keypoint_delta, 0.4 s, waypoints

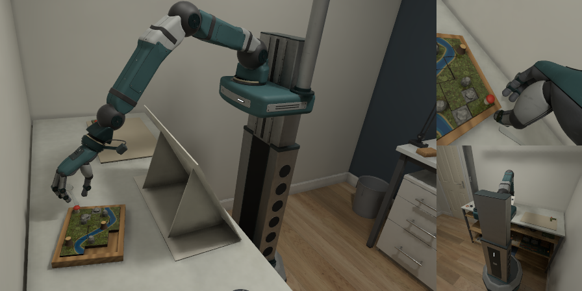R -349 518 721, -1 100 -4, -76 -3 -65, 29, tips 15 25 124, 21 69 126, 4 69 125. Base. Camera 584, 4 42 91, 100 -10 0

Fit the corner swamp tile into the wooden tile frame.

R457496641509500498489500510t500500500i500500500m500501500 B500500500
